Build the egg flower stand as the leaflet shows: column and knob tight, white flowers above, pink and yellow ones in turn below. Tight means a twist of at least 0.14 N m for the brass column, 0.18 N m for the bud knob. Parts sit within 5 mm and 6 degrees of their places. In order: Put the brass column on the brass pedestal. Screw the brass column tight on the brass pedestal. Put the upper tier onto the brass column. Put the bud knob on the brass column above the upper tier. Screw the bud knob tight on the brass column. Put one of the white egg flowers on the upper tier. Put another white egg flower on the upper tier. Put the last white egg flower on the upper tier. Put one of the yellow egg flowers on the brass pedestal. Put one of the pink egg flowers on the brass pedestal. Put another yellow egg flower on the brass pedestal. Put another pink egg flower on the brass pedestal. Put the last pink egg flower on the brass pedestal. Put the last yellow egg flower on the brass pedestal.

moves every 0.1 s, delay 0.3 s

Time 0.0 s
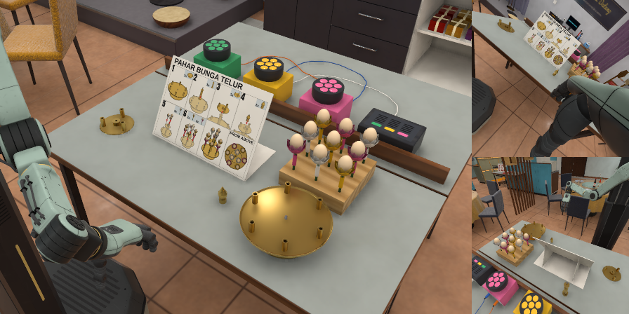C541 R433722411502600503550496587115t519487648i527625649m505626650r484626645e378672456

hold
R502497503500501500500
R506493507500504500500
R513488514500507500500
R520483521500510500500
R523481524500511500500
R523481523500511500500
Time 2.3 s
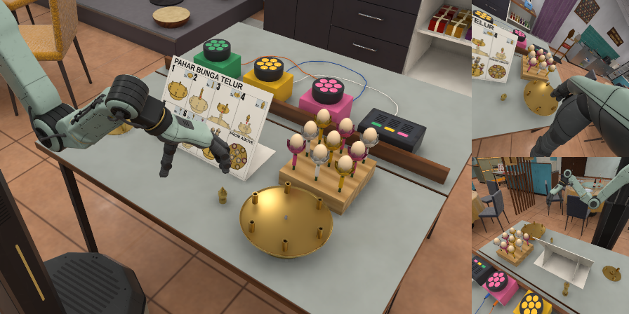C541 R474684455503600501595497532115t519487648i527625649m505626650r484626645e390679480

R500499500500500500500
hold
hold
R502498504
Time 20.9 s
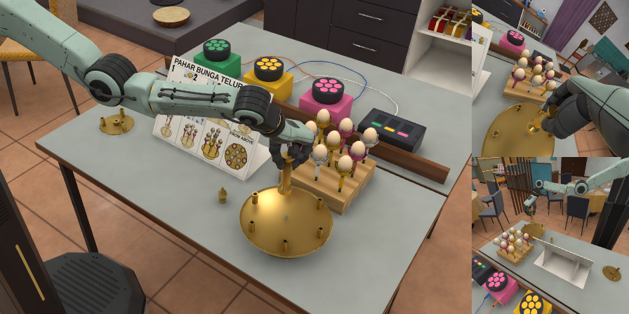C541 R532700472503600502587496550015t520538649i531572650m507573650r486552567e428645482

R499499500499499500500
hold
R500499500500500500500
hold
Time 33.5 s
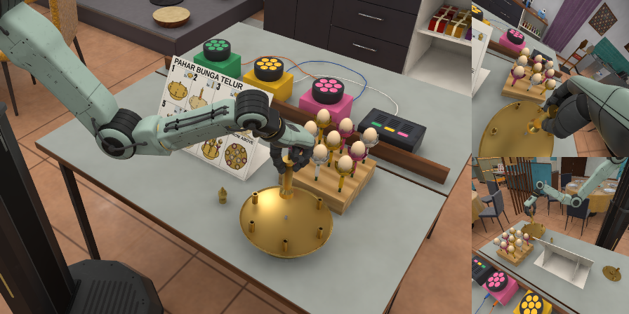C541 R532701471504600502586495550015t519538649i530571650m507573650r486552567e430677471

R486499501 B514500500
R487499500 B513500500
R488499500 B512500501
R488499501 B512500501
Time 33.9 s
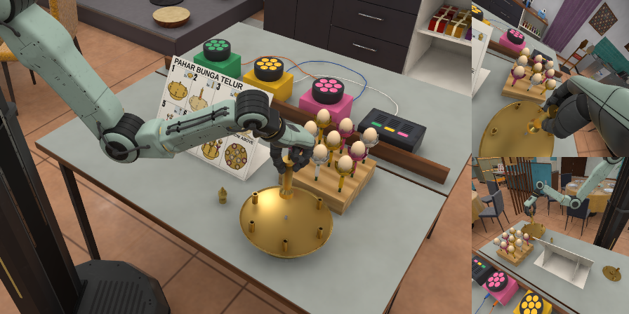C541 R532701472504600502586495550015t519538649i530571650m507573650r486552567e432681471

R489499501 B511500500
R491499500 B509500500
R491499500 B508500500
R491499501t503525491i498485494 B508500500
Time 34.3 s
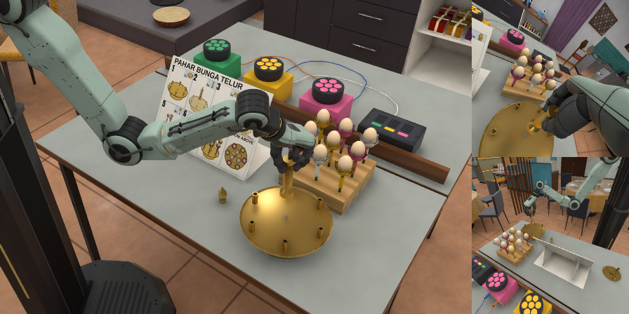C541 R532701472504600502586496550015t519538649i530571650m507572650r486552567e433683472

R493499501500500501500 B507500500
R495499500 B505500500
R496499500 B504500500
B503500500
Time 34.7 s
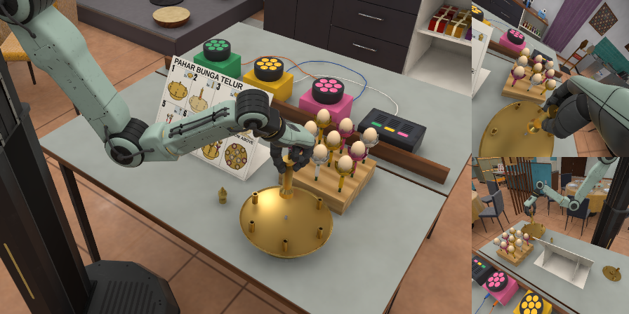C541 R532701472504600502586496550015t519538649i531571650m507572650r486552567e434684472

R498499500
R498499500
R498499498 B501500500
R499499497 B501500501
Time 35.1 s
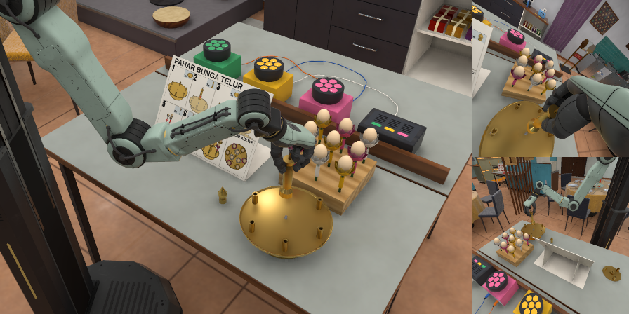C541 R533701472503600502586496550015t519537649i532571650m507572649r486552567e435685472

R499499498 B501500503
R499499499 B501500504
R498499498500501500500 B501500505
R498499496 B501500507
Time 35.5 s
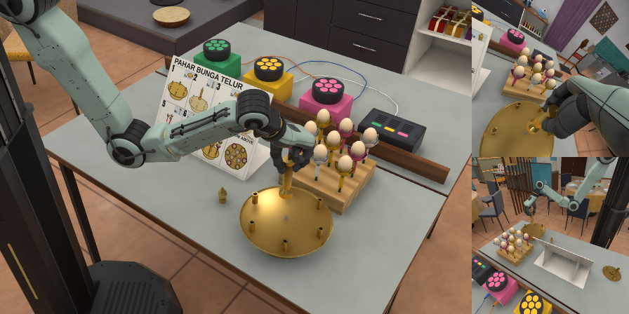C541 R532701471503600502586496550015t519537649i532571650m507572649r486552567e435685472

R498499495 B502500508
R498499494500501500500 B502500508
R497500492500502500500 B502500509
R497499490500502500500 B502500511
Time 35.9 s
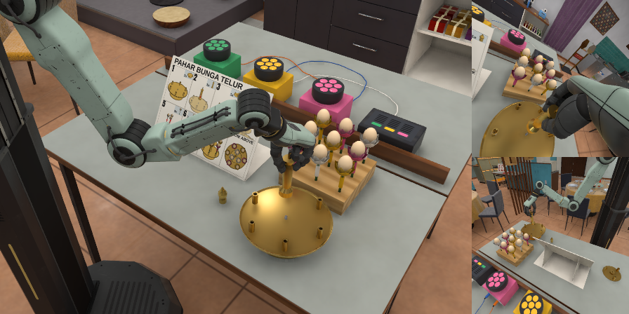C541 R532701472503600502586496551015t519537649i532571650m507572649r486552567e435685472

R496498490500502500500 B503500512
R496499489500502500500t504526491 B503500513
R496500488500502500500 B503500513
R496499487500502500500 B503500514
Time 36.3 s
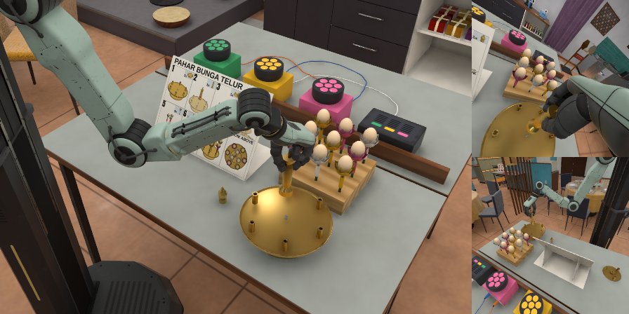C541 R532701473503600502586496551015t519537649i532571650m507572649r486552567e436685473

R496498485500503500500 B503500515
R496499484499503500500 B504500517
R495499484499503500500 B504500518
R495499483500503500500 B504500518
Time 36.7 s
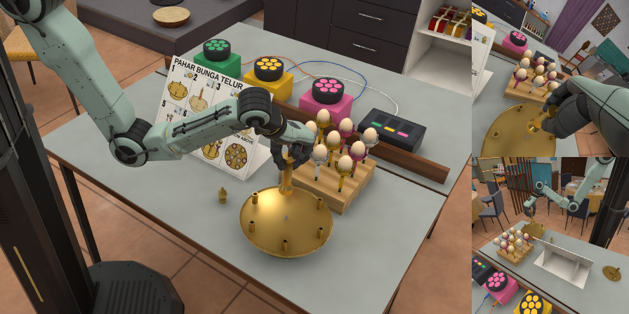C541 R532701475503600502585496552015t519537649i532571650m507572649r486552567e436686474

R494500481500503500500 B504500518
R494499480500503500500 B504500519
R494499480500504500500 B504500520
R494499479500504500500 B505500521
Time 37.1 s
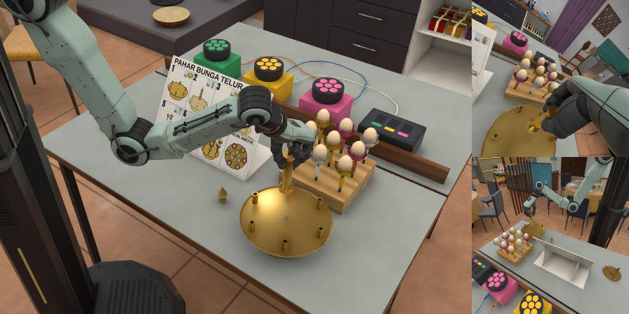C541 R533701476503600502585496553015t519537649i532571650m507572649r486552567e437686475

R494500479499504500500 B505500522
R494499478499504500500 B505500522
R493499477500504501500 B505500522
R493499475500504500500 B505500523
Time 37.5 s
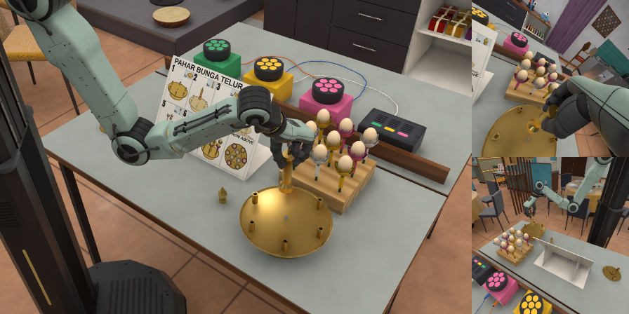C541 R533701476504600502585496553015t519537649i532571650m507572649r486552567e437687476

R494499475500505500500 B505500524
R493499476500505500500i496484494 B505500524
R493499475499504500500 B506500524
R493499474499504500500 B506500524
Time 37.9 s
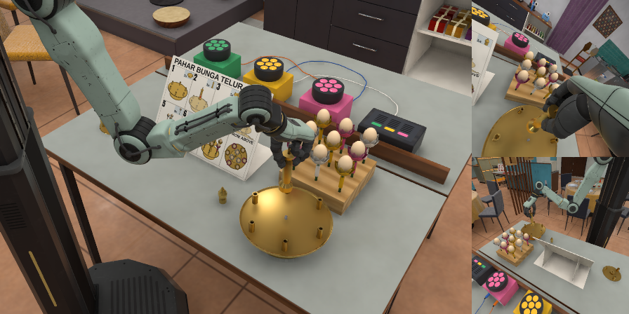C541 R533701477504600502584496554015t519537649i532571650m507572649r486552567e438687478

R493499474500505501500 B505500525
R493500474500505501500 B505500525
R493499473499505500500 B506500525
R493499473499505500500 B506500525
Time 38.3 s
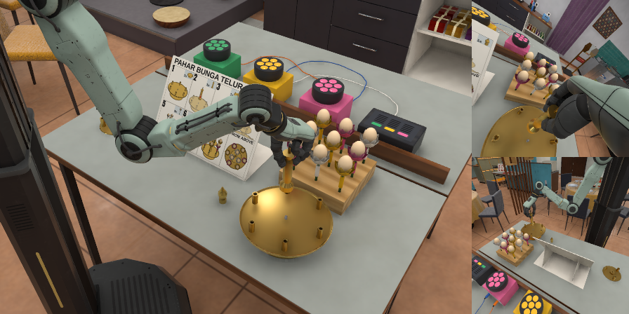C541 R533701477504600502584496554015t519537649i531571650m507572649r486552567e439688480

R493499473500505500500 B505500525
R493499473500505500500 B505500525
R493499472500505500500 B506500524
R493499473499505500500 B506500524
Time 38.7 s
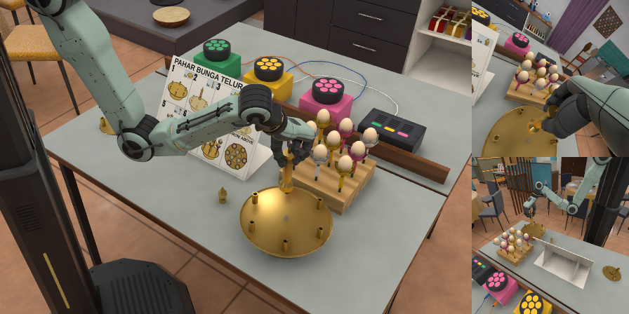C541 R533701478503600502584496554015t519537649i531571650m507572649r486552567e440688481

R493499473499505500500 B505500525
R493499474500505500500 B505500525
R493499474500505500500 B506500524
R493499474499504501500 B506500523
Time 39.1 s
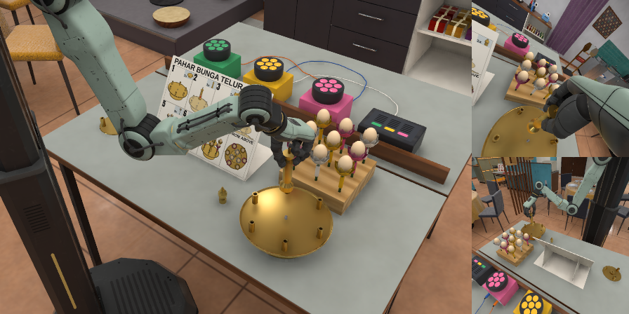C541 R533701477504600502584496554015t519537649i531571650m507572649r486552567e440688483

R494500474499504501500 B505500523
R494500474500505500500 B505500522
R493499475500505500500 B505500522
R493498476499504500500 B505500521
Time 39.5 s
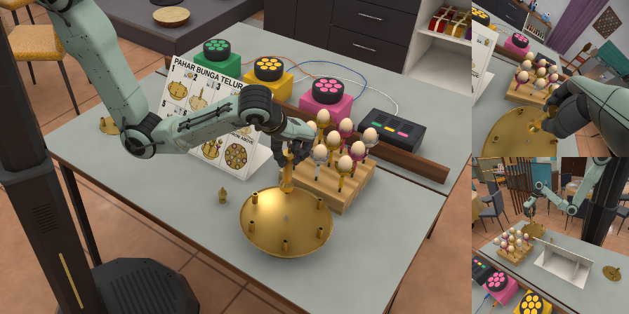C541 R533701477503600502584496554015t519537649i531571650m507572649r486552567e441688485

R494499477499504500500 B504500521
R495499477500505500500 B504500520
R495499477500504500500 B504500519
R494499478500504500500 B505500519
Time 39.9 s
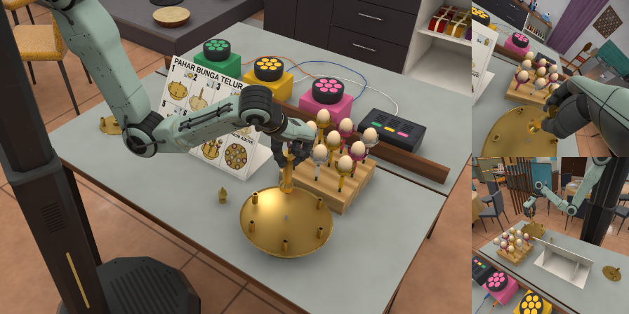C541 R533701477503600502584496554015t519537649i531571650m507572649r486552567e442688486

R494499479499504500500 B504500518
R495499480499504500500 B504500517
R495499481500503500500 B504500516
R495499481500503500500 B504500516
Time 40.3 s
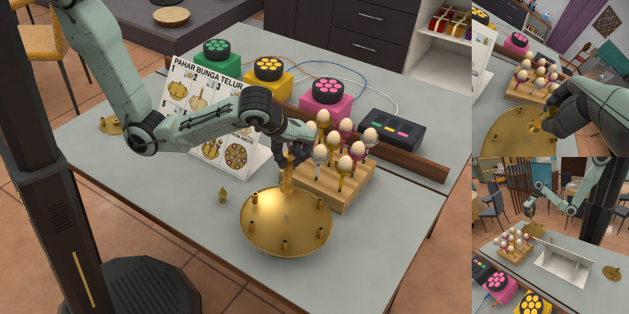C541 R533701476504600502584496553015t519537649i531571650m507572649r486552567e442688487

R496499483500503500500 B503500515
R496499484500503501500 B503500513
R496499484499503501500 B503500512
R496499485499503500500 B502500511
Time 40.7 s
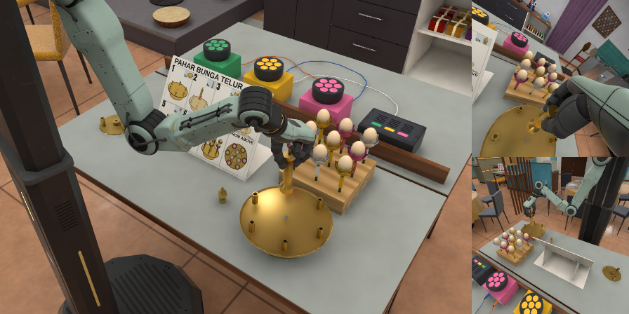C541 R533701476504600502584496553015t519537649i531571650m507572649r486552567e443688488

R497499487500503500500 B502500511
R497499488500503500500 B502500510
R497499489 B502500508
R497499490500502500500 B502500507
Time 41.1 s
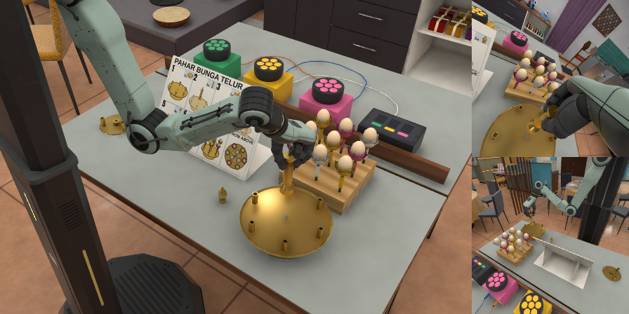C541 R533701475503600502585496553015t519537649i531571650m507572649r486552567e443688489

R498499491 B502500506
R498499493500501500500 B501500505
R498499493500501500500 B501500504
R498499494 B500500503
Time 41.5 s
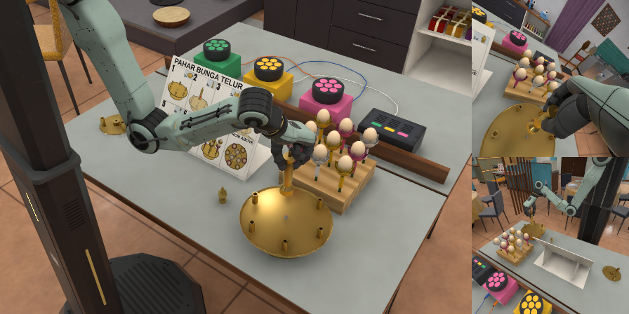C541 R533701474503600502585496552015t519537649i531571650m507572649r486552567e444688489

R499499496499501500500
R499499497
R499499498500501500500
R500499498t502526491i497484494
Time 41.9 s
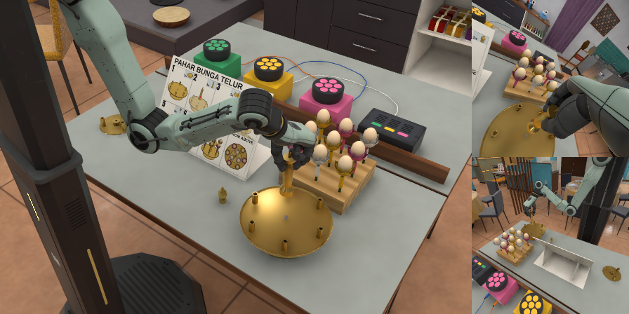C541 R533701473503600502585496552015t519537649i531571650m507572649r486552567e444688489

hold
hold
hold
hold
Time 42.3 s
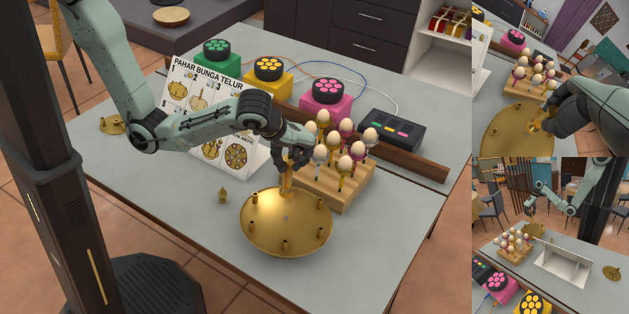C541 R532701472503600502586496551015t519537649i531571650m507572649r486552567e444688489

R500500500e499497501
Re497493502
Re495489503
Re494487503
Re493486504
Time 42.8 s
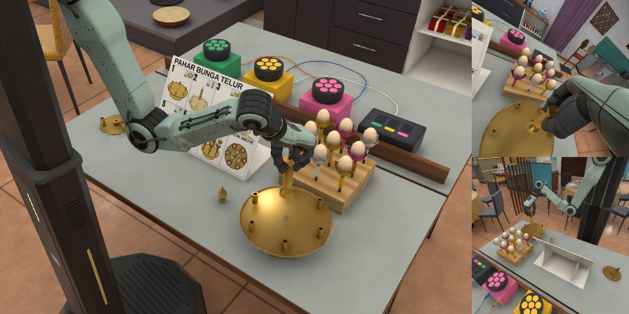C541 R533701472503600502586496551015t519537649i530571650m507572649r486552567e444687489

Re494486503
R499499501e495487503
Re496490502
R500498500
